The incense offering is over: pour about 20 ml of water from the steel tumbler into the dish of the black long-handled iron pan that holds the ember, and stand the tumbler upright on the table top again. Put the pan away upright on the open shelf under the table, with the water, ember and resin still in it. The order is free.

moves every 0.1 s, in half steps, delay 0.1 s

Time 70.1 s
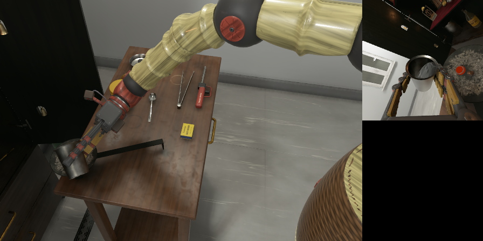C548 R432661360444527422475585547060e534567374

R504492500496502498500
R502494498498500500500
R504494498
R504496500498500500500
R504494500
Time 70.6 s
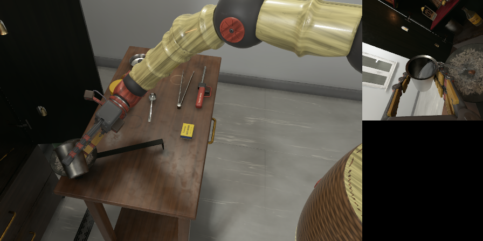C548 R432661360443525422476586545060e534568374

hold
hold
hold
hold
hold
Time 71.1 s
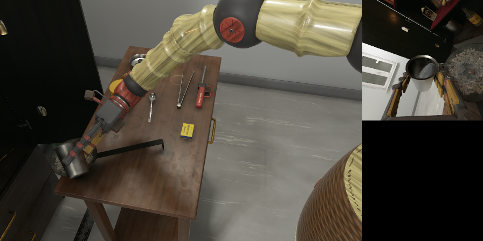C548 R432661360443525422476586545060e534568374

hold
R504496500508500503500
R504498500517500509500
R504500498525500514500
R506500500531500516500
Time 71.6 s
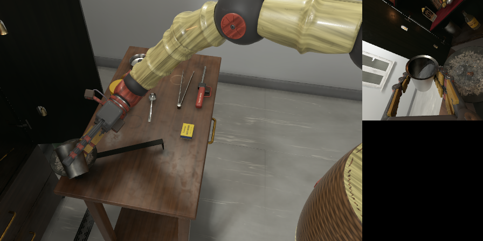C548 R432661360442530425472580553060e534564373

R508498503533500516500
R511494507533498516500
R515494511533498518500
R515490515533500518500
R519490521531500518500
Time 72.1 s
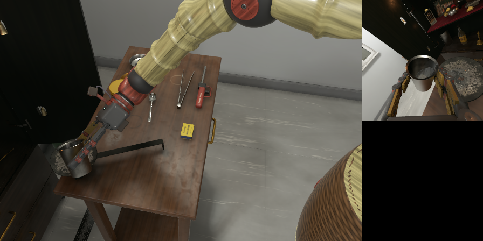C548 R434661362436542436461555574060e537553371

R524492524531500516500
R528494528533500516500
R530492532533500518500
R533492536533500518500
R537494540531500516500
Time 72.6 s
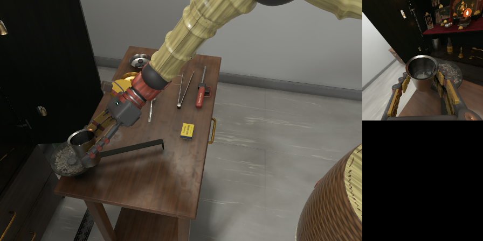C548 R441661370429549449455524586060e544543370

R537494544529500516500
R537494542525498514500
R530494532521498511500
R522494523515500507500
R513494509
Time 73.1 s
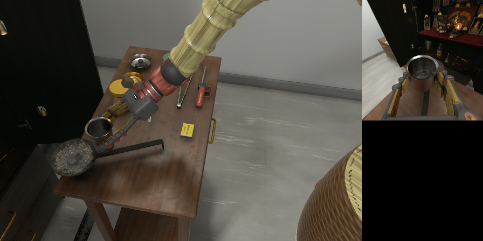C548 R448660380424550460454500589060e550539372

hold
hold
R502494500
hold
hold
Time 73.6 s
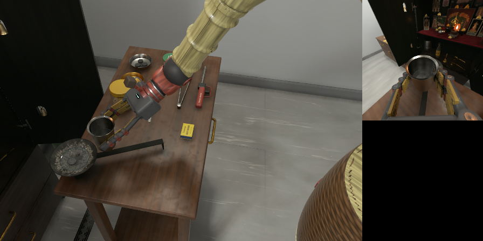C548 R449660380423550460454500589060e550539372

R504496500
R504496502
hold
hold
hold
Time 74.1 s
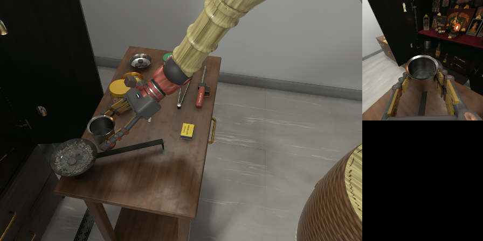C548 R449660381423550460454500589060e550539372

R511496511500502500500
R520496525500506500500
R531496540500508502500
R538498552500510502500
R547500565500512500500
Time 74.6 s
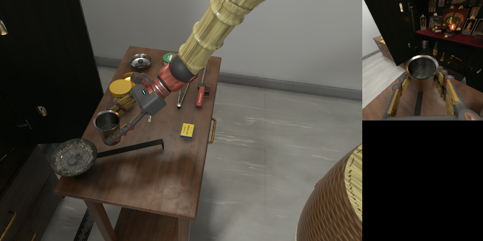C548 R454661388421550464458500591060e554539376

R553502577500516500500
R558502584500518500500
R558502588500518500500
R554500593500518500500
R552502593500518500500
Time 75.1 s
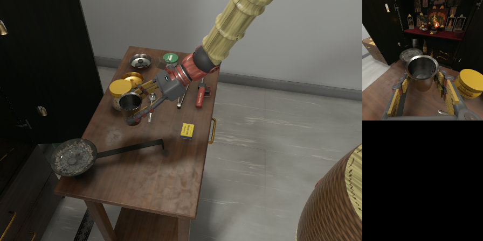C548 R468662410417550476472500596060e563539385

R549502595502518500500
R547502597502518498500
R543502597500518498500
R541502597500520500500
R535502600500520500500
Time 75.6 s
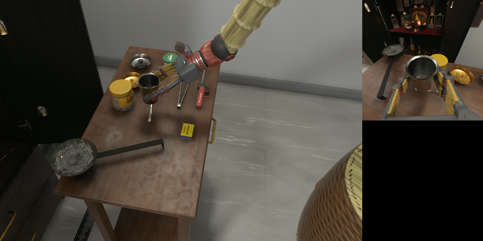C548 R479664436414550490488500599060e572542395

R531502602500520500500
R527502604502520500500
R525504603502520500500
R521506603502520500500
R519512599500520500500
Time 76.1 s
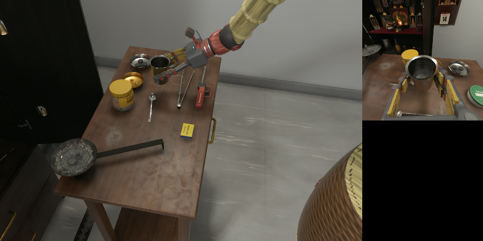C548 R486666463414551504505500600060e577548403

R516530585500516500500
R514548565502514500500
R511558539
R505554516
R502540502
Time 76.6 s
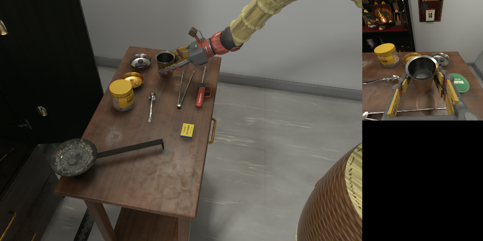C548 R489678479415551512514500599060e579563409

R502526496500502500500
R502510494
hold
hold
R500498498
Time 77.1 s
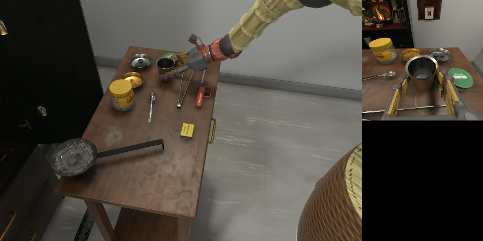C548 R489682478415551513515500599060e578566409

R500498498500500500523
hold
hold
hold
hold
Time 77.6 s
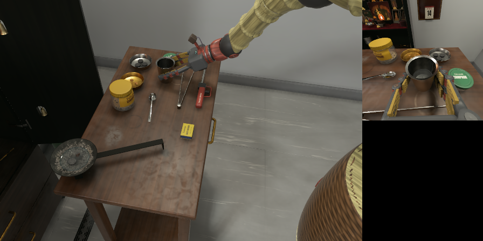C548 R489683478415551513515500599063e578567409

hold
hold
hold
R506492498
R520478497
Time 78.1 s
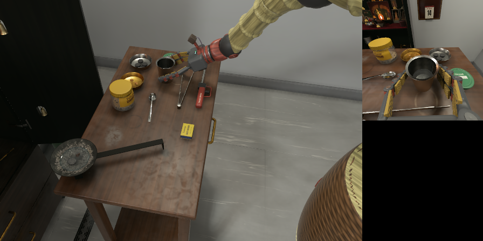C548 R489682478415551513515500599084e578566409

R538458493
R559432488
R568418475500498502500
R538422441500492504500
R495442402500486504500
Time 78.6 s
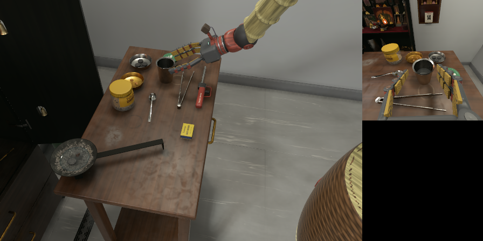C548 R501667472414549512514499599084e586548406

R460464380500484504500
R441476374498482506500
R437484372498482506500
R439486374498482506500
R441490372499482508500
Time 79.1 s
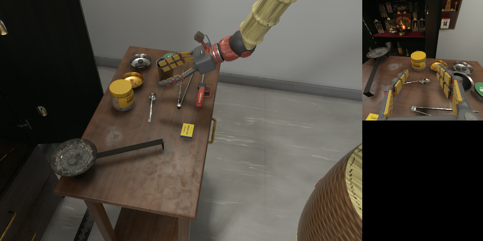C548 R487661441411546500500500600084e577539395

R443494374499482508500
R443500374499482508500
R443504376498482506500
R443510376498482506500
R444510380499484508500
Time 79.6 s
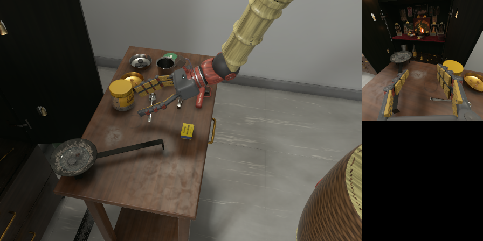C548 R471662409410540486485500599084e565540383

R448514385498484506500
R453512397498486506500
R465510420498488506500
R478506443498492504500
R492500470
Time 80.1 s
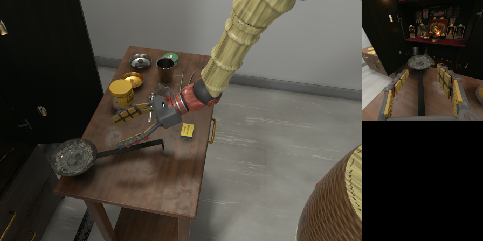C548 R459666385410536476474500597084e555545374

hold
hold
hold
hold
hold
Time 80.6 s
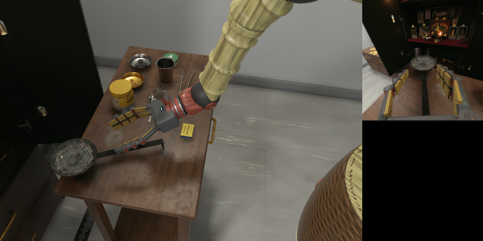C548 R458666384410536475474500596084e554546374

R502496500
R502498500
hold
hold
R502494500
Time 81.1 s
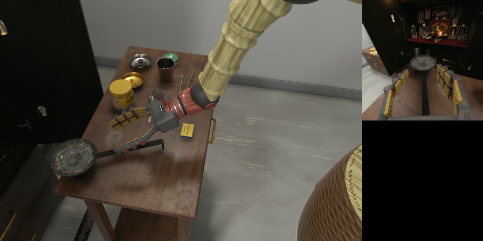C548 R458666384410536475474500596084e554546374

hold
R498502498500498500460
R492518497500498500460
R484534495500498500460
R480548493
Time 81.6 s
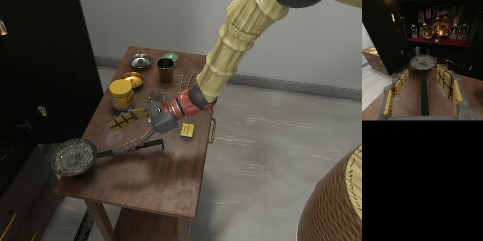C548 R456670384410536474472500596082e552550374

R481552493500500502460
R490552495500500502462
R498544498
R502532500
R504518500
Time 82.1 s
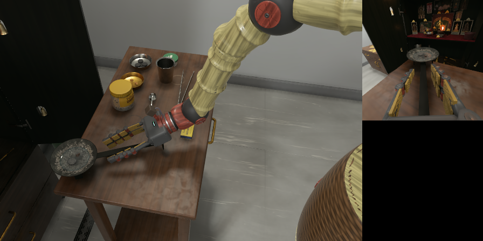C548 R452683383410535473472500596041e548563375

hold
hold
hold
hold
hold
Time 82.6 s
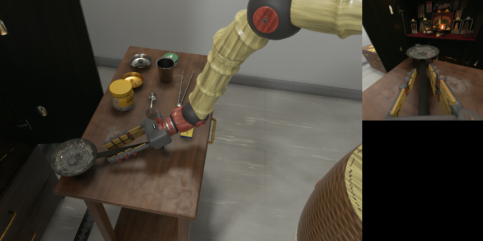C548 R452685383410535474472500596038e548564375

R502496500500500500462
hold
hold
hold
hold
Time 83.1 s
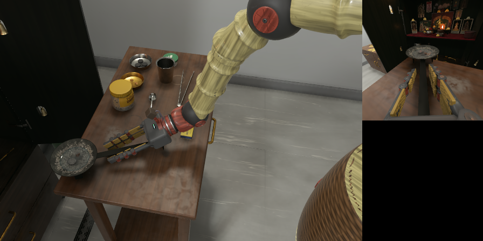C548 R452685383410536474472500596033e548564375

hold
hold
hold
hold
hold
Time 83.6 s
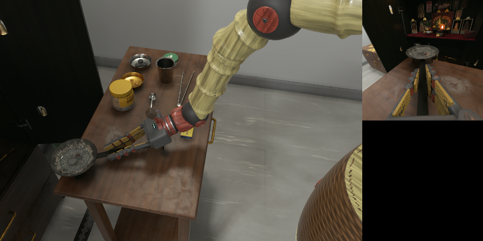C548 R452685383410535474472500596018e548564375

hold
hold
R504494498
R504488498
R504482500
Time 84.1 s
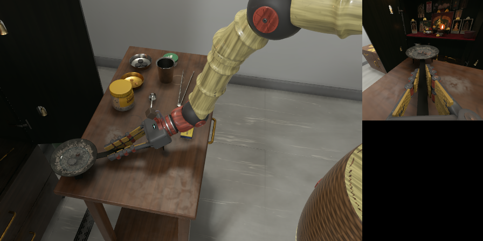C548 R453684383410536474472500596018e548563375

R502474500
R502470500
R502472500
R502478500
R502484502
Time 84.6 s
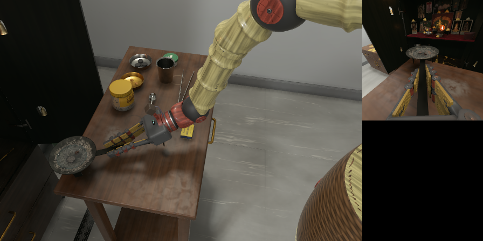C548 R453679383411537474472500596018e549559374

hold
hold
hold
R504484498498500504500
R506474500
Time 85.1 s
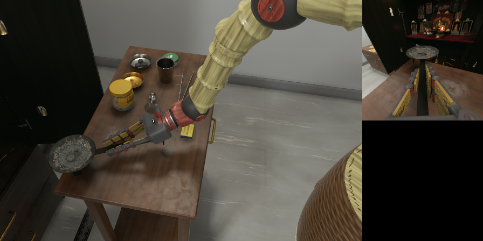C548 R453679383410536474472500596018e549558375

R510466501500498504500
R516466503500496504500
R524470506498494504500
R533476508498492504500
R539482511498490504500
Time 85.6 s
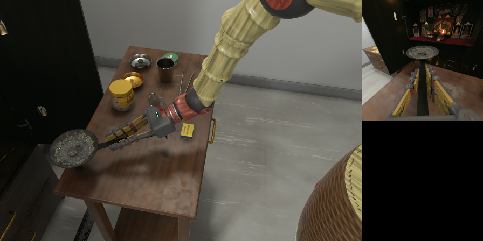C548 R457672384411535470468500595018e553553377

R545486511498490504500
R549490513498490502500
R549494513500490502500
R551496513500488502500
R551496513500488502500
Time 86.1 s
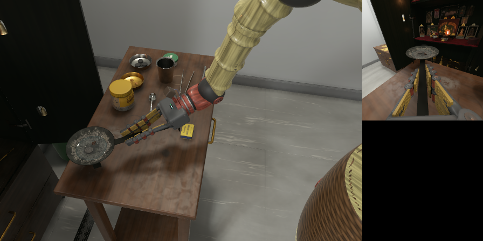C548 R469671387414534461459500591018e559552383

R553494514498490502500
R553496514498490502500
R557496510498488502500
R559496510500488502500
R563496510500490502500
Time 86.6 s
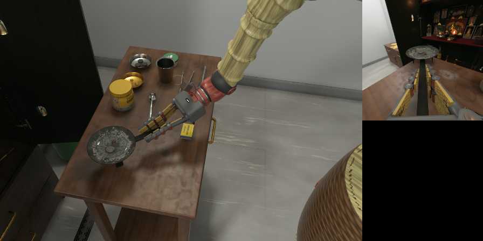C548 R483671391419534452449500586018e566552390

R567496509498490502500
R571496509498488502500
R573496509498488502500
R575496507500490502500
R578496505498490502500
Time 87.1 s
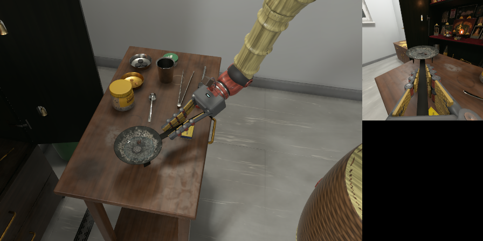C548 R501671393424534445441499581018e575551396

R582496502498490502500
R584496502498490502500
R586496500500492502500
R588496498500492500500
R590496498498490500500
